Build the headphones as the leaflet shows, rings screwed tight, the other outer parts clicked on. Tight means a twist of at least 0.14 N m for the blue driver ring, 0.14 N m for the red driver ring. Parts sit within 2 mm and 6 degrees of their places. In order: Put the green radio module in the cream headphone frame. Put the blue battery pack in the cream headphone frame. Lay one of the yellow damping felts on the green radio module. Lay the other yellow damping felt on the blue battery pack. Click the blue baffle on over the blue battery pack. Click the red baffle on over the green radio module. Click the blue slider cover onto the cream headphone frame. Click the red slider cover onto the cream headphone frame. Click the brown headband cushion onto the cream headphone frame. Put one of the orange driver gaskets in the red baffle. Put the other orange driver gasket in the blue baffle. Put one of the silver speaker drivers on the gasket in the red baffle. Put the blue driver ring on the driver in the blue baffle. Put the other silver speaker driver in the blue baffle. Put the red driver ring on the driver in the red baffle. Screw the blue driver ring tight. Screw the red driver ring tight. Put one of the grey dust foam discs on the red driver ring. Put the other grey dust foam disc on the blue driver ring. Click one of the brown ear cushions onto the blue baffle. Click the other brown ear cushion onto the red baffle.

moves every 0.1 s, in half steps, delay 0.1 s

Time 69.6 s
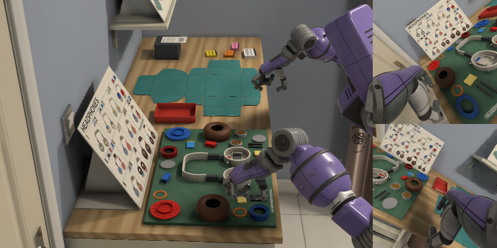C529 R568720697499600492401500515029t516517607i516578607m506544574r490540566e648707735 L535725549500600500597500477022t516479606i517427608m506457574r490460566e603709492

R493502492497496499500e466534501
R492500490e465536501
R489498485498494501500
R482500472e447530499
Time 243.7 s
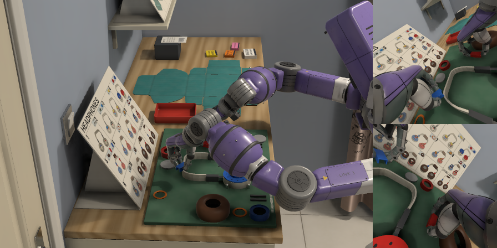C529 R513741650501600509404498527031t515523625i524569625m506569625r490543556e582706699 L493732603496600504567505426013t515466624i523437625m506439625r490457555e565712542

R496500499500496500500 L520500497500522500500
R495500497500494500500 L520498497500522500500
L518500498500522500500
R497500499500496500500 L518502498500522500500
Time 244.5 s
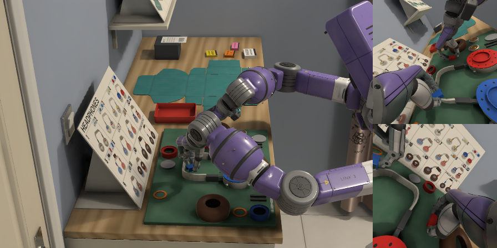C529 R512741649500600509402498520031t515523625i524569625m506569625r490543556e582707699 L501732602498600505541505409013t515466624i523437625m506439625r490457555e566714540

R497500497500496500500 L516502499500522500500
R497500497500494500500 L516500499500522500500
R497500497 L516500499499520498500e499494498
R496500499500496500500e501494502 L516498499499518498500
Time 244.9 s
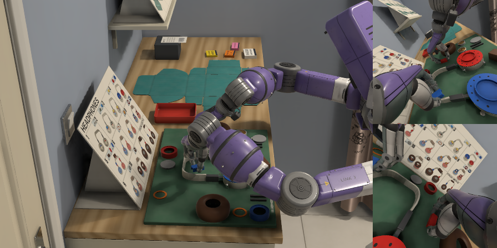C529 R511741648500600509401498516031t515523625i524569625m506569625r490543556e582707699 L505733602498600505527505404013t515466624i523437625m506439625r490457555e566715539

R497500497500496500500 L516498497500518500500
R497498499498496501500 L515498499500518500500
R497502499500496500500 L515502499500518500500
R496500499500496500500 L515502501500518500500
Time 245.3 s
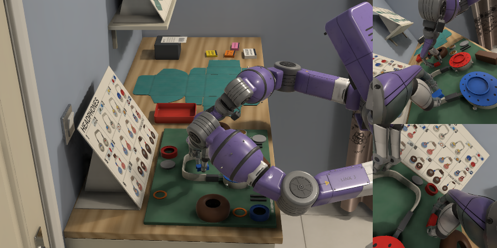C529 R510741648500600509401498514031t515523625i524569625m506569625r490543556e582706699 L508732602499600505514505401013t515466624i523437625m506439625r490457555e566714539

R497502497500496500500 L515502499500516500500
R499502496 L515504499499514498500
R499502498500498500500m500494499 L512506498500514500500
R497500499500496500500 L513508500500514500500
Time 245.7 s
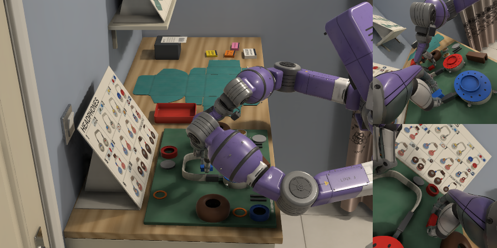C529 R510741647499600509401498511031t515523625i524569625m506569625r490543556e582706699 L511733602500600505502505400013t515466624i523437625m506439625r490457555e566714540

R497500499 L511510501500512500500
R499502498500498500500 L511510501500512500500
R499504496500498500500 L508510499500510500500
L508510499499508498500
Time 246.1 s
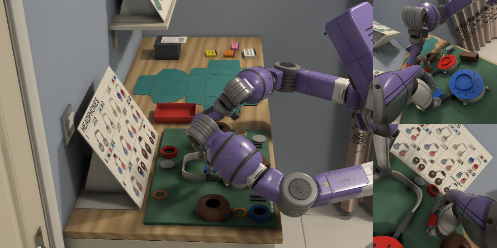C529 R509741647499600509400498509031t515523624i524569625m506569626r490543556e582706699 L514735602500600505493505400013t515466624i523437625m506439625r490457555e566716540

R497502499500498500500 L508510499499506498500
R498502501 L506508500500506500500
hold
hold
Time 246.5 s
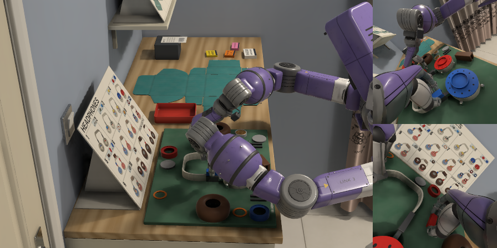C529 R509742646499600509400498508031t515523625i524569625m506569626r490543556e582707698 L515737601500600505488505401013t515466624i523437625m506439625r490457555e566717540

hold
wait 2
L502504499500502500500
L502506499500504500500
L502506499500504500500
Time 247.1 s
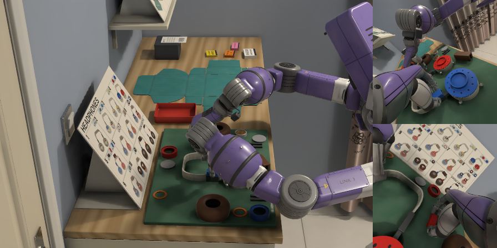C529 R509742647499600509400498508031t515523625i524569625m506569626r490543556e582707698 L516737601500600505486505401013t515466624i523437625m506439625r490457555e566717540

hold
hold
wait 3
L500502500
L500504500
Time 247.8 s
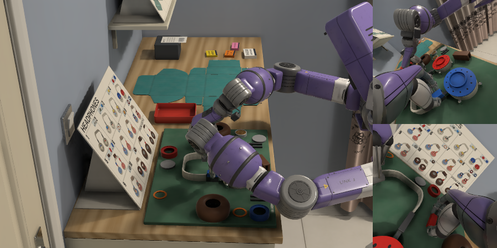C529 R509742647499600509400498508031t515523625i524569625m506569626r490543556e582707698 L516738601501600505485505401013t515466624i523437625m506439625r490457555e566717540

L499506498
L497506499
L500506500
L500506500
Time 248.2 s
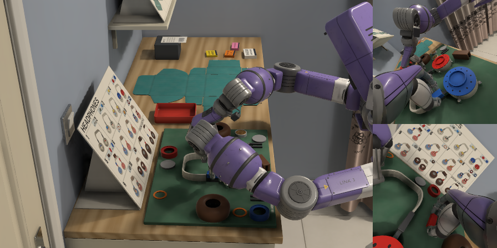C529 R509742647499600509400498508031t515523625i524569625m506569626r490543556e582707698 L516739601500600505485505401013t515466624i523437625m506439625r490457555e566718540

L500504500
L500504500
L500506500
L500506500
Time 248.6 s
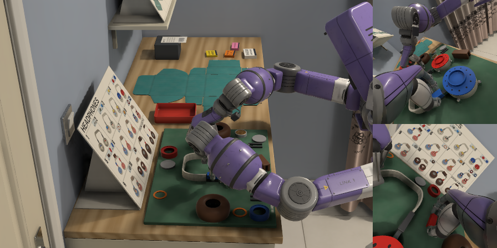C529 R509742647499600509400498508031t515523625i524569625m506569626r490543556e582707698 L516740601500600505485505401013t515466624i523437625m506439625r490457555e566719540

L500506500
L500504500
L500506500
hold
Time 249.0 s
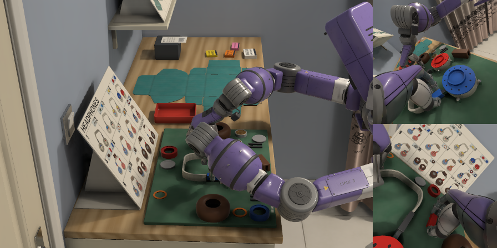C529 R509742647499600509400498508031t515523625i524569625m506569626r490543556e582707698 L516740601500600505485505401013t515466624i523437625m506439625r490457555e566719540

L500500500
hold
R500500500
hold
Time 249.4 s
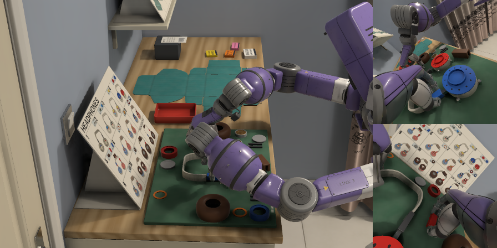C529 R509742647499600509400498508031t515523625i524569625m506569626r490543556e582707698 L516740601501600505485505401013t515466624i523437625m506439625r490457555e566719540

hold
hold
Rt500515496m500493497
hold
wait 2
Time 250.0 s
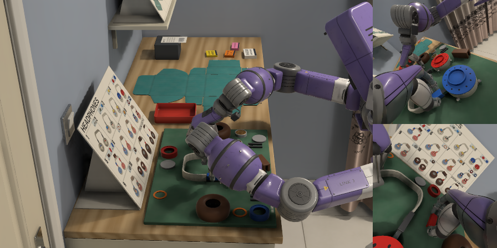C529 R509742647499600509400498508031t514523624i524569625m506569625r490543556e582707698 L516740601501600505485505401013t515466624i523437625m506439625r490457555e566719540

hold
L500502500
L500504500
hold
Rt502515497m500493498
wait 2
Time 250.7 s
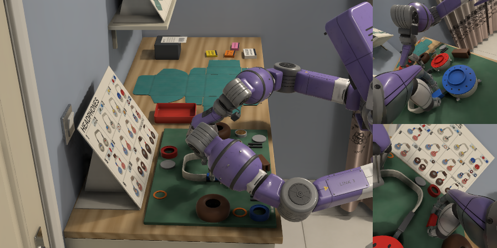C529 R509742647499600509400498508031t514523624i524569625m506569625r490543556e582707698 L516741601500600505485505401013t515466624i523437625m506439625r490457555e566719540

hold
L500500500
L500496500
L500496500
L500496500
hold
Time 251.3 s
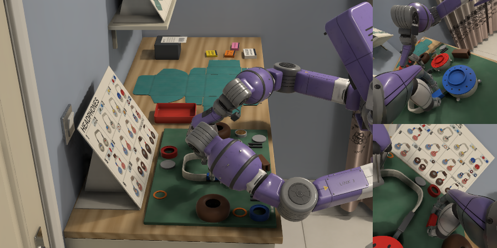C529 R509742647499600509400498508031t515523624i524569625m507569625r490543556e582707698 L516740601501600505485505401013t515466624i523437625m506439625r490457555e566719540

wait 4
Rt501508499i499496499m500497499 L500500500t500494498i500503499m500503499
Rt500501500i500499500m500499500 L500502500t500499500i500501500m500501500
Rt500499500i500501500m500501500 Lt500501500i500499500m500499500
Rt500499500i500502500m500502500 L500502500t500501500i500498500m500498500
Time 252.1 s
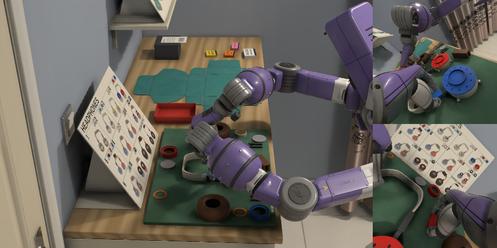C529 R509742647499600509400498508032t515522624i523569625m507569625r490543556e582707698 L516740601500600505485505401015t515467624i523437625m506438625r490457555e566719540

Rt500498500i500503500m500503500 Lt500502500i500497500m500497500
Rt500498500i500503500m500503500 Lt500502500i500497500m500497500
Rt500494500i500507500m500507500r500499504 Lt500507500i500495500m500494500r500502504
Rt500496500r500498506 Li500497500r500503506
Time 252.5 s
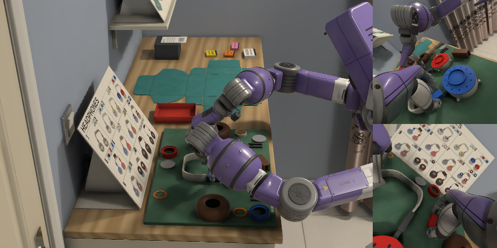C529 R509742647499600509400498508038t514519625i524573625m507573625r490543556e582707698 L516740601500600505485505401021t515470624i523434625m506435625r490457555e566719540

Rr500497507 Lm500496500r500502508
Rr500499505 Li501499500
R500496500r500500504 L500498500r500500504
R500488500500498500500t501500500 L500494500r500500503
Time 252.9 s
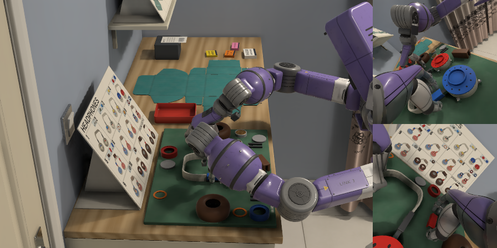C529 R509742647499600509400498508047t514516624i523578625m507578625r490540564e582707698 L516740601501600505485505401030t515476624i524431625m506430625r490459564e566719540

R500484500500494500500r500500502 L499490498
R500486500500492500500 L499490498
R500490500500490500500 L500488500
R500492500500490500500 L502486499
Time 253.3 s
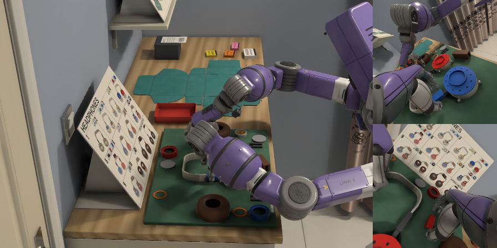C529 R509739647499600509400498504047t515516624i523578625m507578625r490540566e582706699 L515739601501600505485505401031t515476624i524430625m506430625r490459566e566718540

R500494500498488501500 L503486495500502500500
R498496501498486501500 L504488492
R500500500498486501500 L504488492500502500500
R500500500500486500500 L505488490500504500500
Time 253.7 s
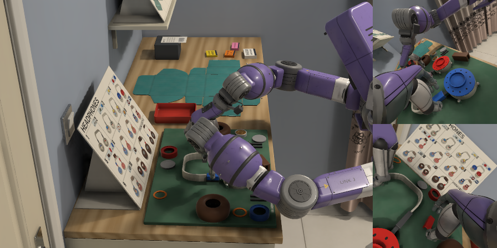C529 R509738647498600508400498495047t515516624i523578625m507578625r490540566e583706700 L516736600501600505484505401031t515476624i524430625m506430625r490459566e566717540

R503500501500484500500 L506490487498504501500
R503498501498482501500 L506492485498504501500
R502500499498482501500 L506492487500504500500
R500498500498482501500 L508492487500504500500
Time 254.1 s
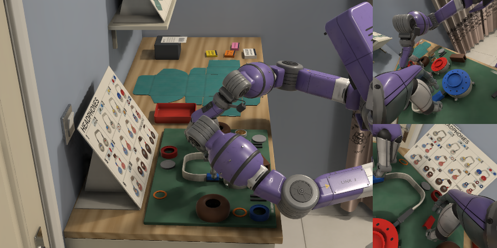C529 R509738647497600507401498483047t515516624i523578625m507578625r490540566e584707702 L517734598500600504481504402031t515476624i524430625m506430625r490459566e566716538

R500500500497480499500 L508494485497506499500
R501500502498480501500 L508494485497506499500
R501500502500480500500 L508492485500506500500
R500498500500480500500 L507492483500504500500
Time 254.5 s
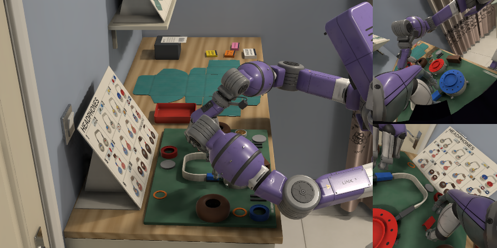C529 R509738647495600505405497469047t515516624i523578625m507578625r490540566e585708704 L519732595501600503478503403031t515476624i524430625m506430625r490459566e566715537

R498498501497478499500 L508494480498504501500
R499500503497478499500 L509494482498506501500
R501500502498478501500e504498507 L511494482500506500500
R502498499498478501500 L510494480500506500500
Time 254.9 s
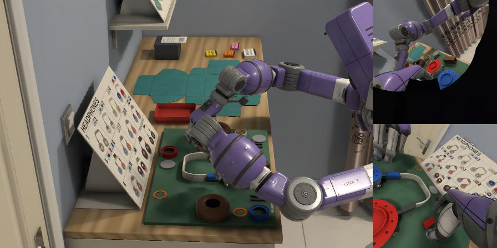C529 R509738647495600504411498455047t515516624i523578625m507578625r490540566e586709705 L521731591500600503474503404031t515476624i524430625m506430625r490459566e567715535

R500498500500478500500 L509494478498506501500
R500498500497478499500 L510494480498506501500
R500502500497476499500 L508496480
R500500500497476499500 L508498480499504498500
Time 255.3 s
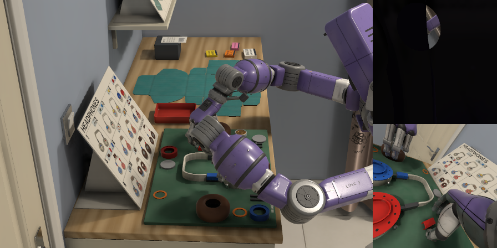C529 R509737647495600502419497441047t515516624i523578625m507578625r490540566e587709706 L523730587500600502470502405031t515476624i524430625m506430625r490459566e568715532

R500500500500478500500 L510498480499506498500e506494485
R498500501500478500500 L510500480500506500500
R498500501499478498500 L510498480498504501500
R500500500497478499500 L512498479498504501500e509494482
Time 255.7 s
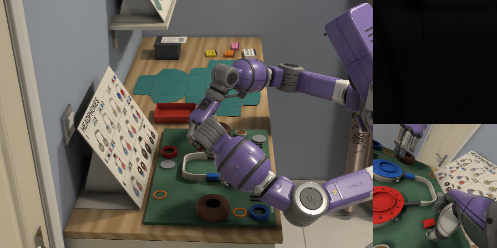C529 R509737647495600500430497428047t515516624i523578625m507578625r490540566e586710705 L525729582500600502467502406031t515476624i524430625m506430625r490459566e569715529

R500502500497478499500 L509498478500504500500
R500500500498478501500 L509500478500504500500e510490480
R500504500500478500500 L510504480499504498500
R500500500499478498500 L511500482500504500500
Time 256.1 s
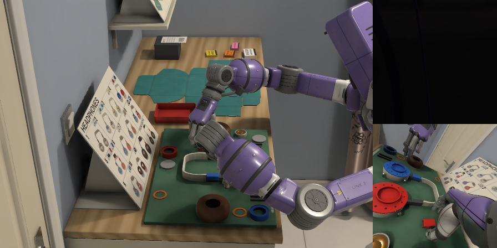C529 R509738647495600498442496418047t515516624i523578625m507578625r490540566e585711703 L527729578500600501464501407031t515476624i524430625m506430625r490459566e571714525

R500502500499478498500 L512502479500504500500
R500500500499480498500 L510502480498504501500e509494482
R500502500500480500500 L509502482498504501500
R498498501500482500500 L509500484500504500500e509490482
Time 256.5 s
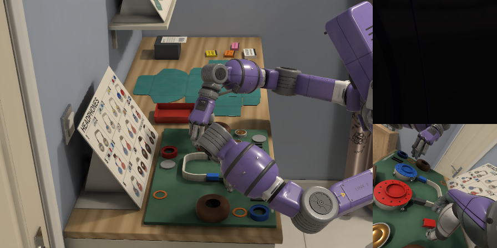C529 R509738646497600497456496410047t515516624i523578625m507578625r490540566e583711700 L529730574500600500462500408031t515476624i524430625m506430625r490459566e573713522

R498500501499482498500 L509500484
R500500500499482498500 L508500480500504500500
R500500500500482500500 L509500482
R500500500500484500500 L508500485
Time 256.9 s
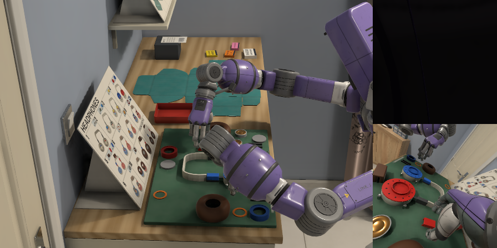C529 R509738647498600496468496405047t515516624i523578625m507578625r490540566e581711697 L531730570500600501459501409031t515476624i524430625m506430625r490459566e575712518

R500500500499486498500 L508500485499502498500
R500502500499486498500 L506502487499504498500
R500502500500486500500 L506502487
R500500500500488500500 L506502487498502501500
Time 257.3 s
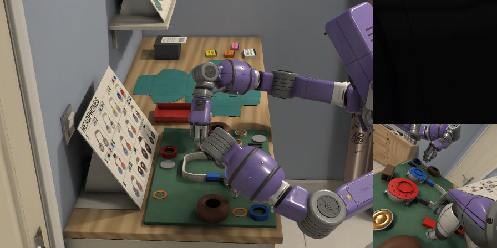C529 R509738647499600496479496402047t515516624i523578625m507578625r490540566e579711694 L532730567500600501457501410031t515476624i524430625m506430625r490459566e576713517

R499500498500488500500 L506500487
R500500500499488498500 L505500490500502500500e507490489
R498500501499490498500 L504500492
R500500500500492500500 L504500492500502500500e507488489
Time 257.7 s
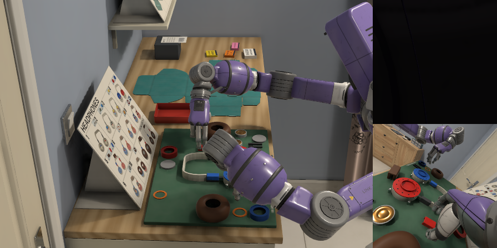C529 R509738647500600495487495401047t515516624i523578625m507578625r490540566e577710691 L533730565500600500456500410031t515476624i524430625m506430625r490459566e577712515

L503500495
hold
hold
hold
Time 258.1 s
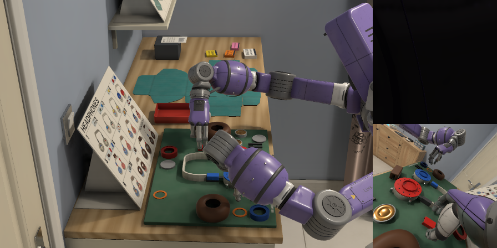C529 R509738646500600495490495401047t515516624i523578625m507578625r490540566e576710689 L534730564500600500456500410031t515476624i524430625m506430625r490459566e578711513

hold
Rt500504500i500496500m500496500
R500504500t500505500i500495500m500495500
R501506502500498500500t500505500i500495500m500495500
R501510502t500505500i500495500m500495500
R501510502500498500500t500504500i500495500m500495500
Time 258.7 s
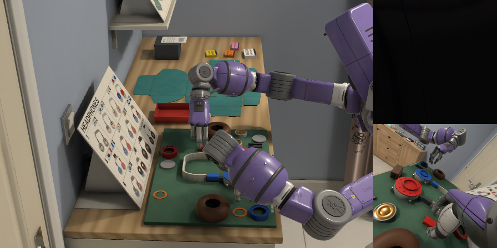C529 R509739647500600495490495401038t515520625i523573625m507573625r490540566e577710689 L534730564500600500456500410031t515476624i524430625m506430625r490459566e578711513

R501512502t500501500i500499500m500499500
R501510502500498500500t500506499i500497499m500497499r500500499
R501510502t500502500i500499500m500499500r501500500
R501506502t500505499i500497499m500497499r500500499
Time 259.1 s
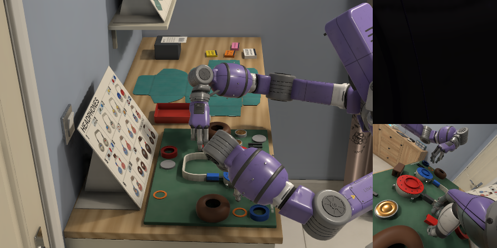C529 R509741647500600495492495400029t515525624i523569625m507569625r490540566e577712690 L534730564500600500456500410031t515476624i524430625m506430625r490459566e578711513

R501504502t500499500i500501500m500501500r500500501
Ri500501500m500501500
Ri500501501
hold
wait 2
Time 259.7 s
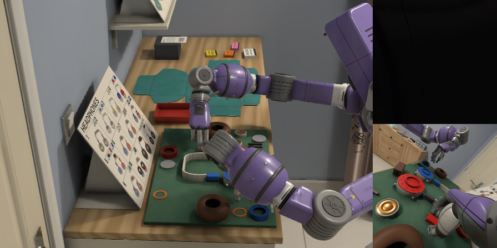C529 R509742647500600495492495400029t515525624i523569626m507569625r490540566e577712690 L534730564500600500456500410031t515476624i524430625m506430625r490459566e578711513

hold
R502502499e498494501
R501504497
hold
hold
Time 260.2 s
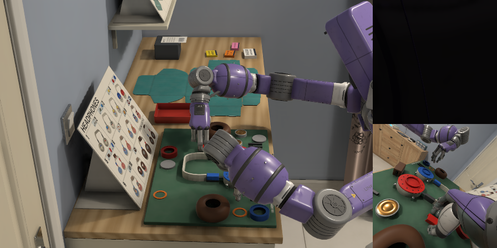C529 R510742647500600495492495400029t515525624i523569626m507569625r490540566e577711690 L534730564500600500455500410031t515476624i524430625m506430625r490459566e578710513

hold
Ri500498499
Rt500504500i500494499m500496500
Ri500495500
Rt500504500m500496500
Rt500503500i500497500m500496500
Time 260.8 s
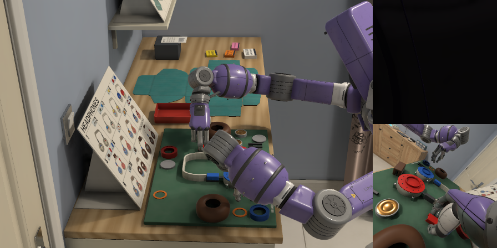C529 R510742647500600495492495400023t515527624i523564625m507566625r490540566e577712690 L534730564500600500456500410031t515476624i524430625m506430625r490459566e578710513

Rt500503500i500495500m500496500
Rt500503500m500495500
Rt499504500i500496500m500495500
Rt500499500i500501500m500495500
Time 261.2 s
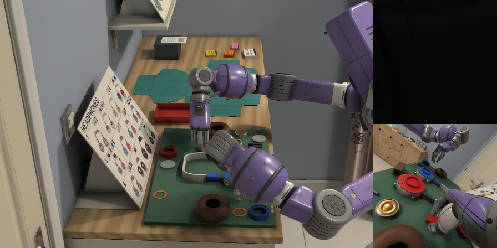C529 R510742647500600495492495400016t515530624i524561626m507562625r490540566e577712690 L534730564500600500456500410031t515476624i524430625m506430625r490459566e578710513

Rt500504499i500497499m499499499r500500499
Rt501510497i499495498m499497498r500500497
Rt501516495i499492497m499496497
Ri499493498r500500497
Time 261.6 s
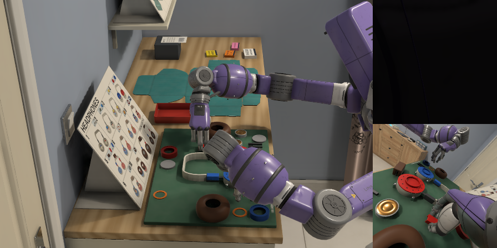C529 R510742647500600495492495400015t515530624i524560625m506560625r490540565e577712690 L534730564500600500456500410031t515476624i524430625m506430625r490459566e578710513

Rm500494498r500500497
hold
Rr500500497
R500496500i498492497r500500497
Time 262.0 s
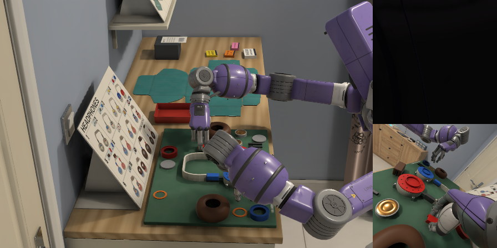C529 R510742647500600495492495400013t515532624i524560625m506561625r490540562e577712690 L534730564500600500456500410031t515476624i524430625m506430625r490459566e578710513

R501490497
R503484495r500501497
R505480490
R508480485
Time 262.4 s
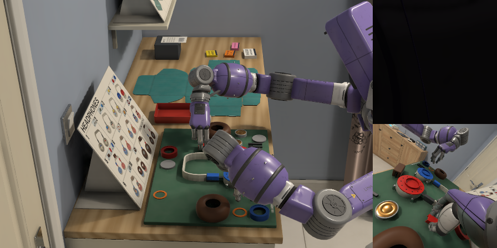C529 R510741647500600495492495400013t515532624i523559625m506560625r490541558e577711690 L534730564500600500456500410031t515476624i524430625m506430625r490459566e578710513

R512482479t502513496i499493498r500501499
R515486476
R515490474500502500500
R514492472
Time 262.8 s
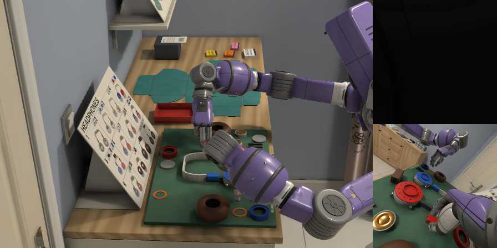C529 R512737643500600496492496400013t515532624i523560625m506560625r490542556e577710691 L534730564500600500456500410031t515476624i524430625m506430625r490459566e578710513

R515494470499502498500
R515498470499502498500
R514500472
R513502475500502500500e502498506
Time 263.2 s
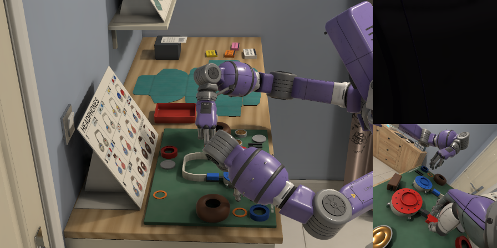C529 R515736636500600496490496401013t515532624i523560625m506560625r490542556e577711691 L534730564500600500456500410031t515476624i524430625m506430625r490459566e578710513

R511502477
R509504482498502501500
R504506488
R501508496
